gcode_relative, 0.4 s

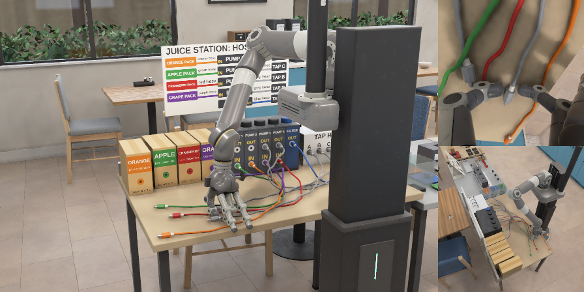R 238 341 805, -7 10 -99, -95 -30 4, 22, tips 0 -24 158, 30 125 157, 0 21 160, -30 124 157. Base. Camera -1181 764 1508, 92 -28 -29, -30 -96 -2

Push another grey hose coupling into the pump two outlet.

G91 G1 X0.0 Y0.0 Z0.0 A0.0 B0.0 C0.0 S11.4
M100 (thumb) 0.0 4.8 -0.1
M100 (middle) 0.0 -5.6 0.1
